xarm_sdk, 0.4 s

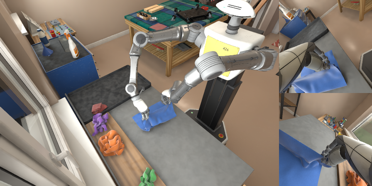R 643 -114 115, 1 14 -99, 7 99 14, 0, tips 17 41 135, 27 55 136, 7 58 137, -11 51 131. L 421 -115 114, -1 13 -99, -8 99 14, 0, tips 17 -43 136, 24 -59 136, 7 -56 137, -11 -52 132. Base. Camera 1027 448 1061, -37 -59 -72, -81 59 -7
right.set_servo_cartesian([642.8, -114.2, 114.9, 172.2, 0.1, 176.2])
right.set_gripper_position(0)
right.move_thumb(16.9, 40.8, 134.8)
right.move_index(26.8, 54.6, 135.9)
right.move_middle(7.2, 58.0, 136.7)
right.move_ring(-11.1, 51.0, 131.1)
left.set_servo_cartesian([420.9, -114.6, 113.5, 172.2, -0.1, -175.3])
left.set_gripper_position(0)
left.move_thumb(17.1, -42.8, 135.6)
left.move_index(24.1, -58.6, 135.8)
left.move_middle(6.9, -56.0, 137.5)
left.move_ring(-11.5, -51.5, 131.7)
base.move(0.0, 0.0, 0.0)

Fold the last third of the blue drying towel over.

right.set_servo_cartesian([644.5, -140.8, 90.2, 168.4, -0.1, 175.8])
right.move_thumb(19.5, 64.2, 125.1)
right.move_index(21.5, 40.7, 130.5)
right.move_middle(6.1, 47.9, 131.6)
right.move_ring(-11.1, 50.9, 131.1)
left.set_servo_cartesian([420.6, -141.3, 89.8, 168.5, 0.1, -175.3])
left.move_thumb(20.1, -69.9, 124.7)
left.move_index(22.3, -45.0, 130.3)
left.move_middle(5.8, -45.0, 132.0)
left.move_ring(-11.4, -51.2, 131.5)
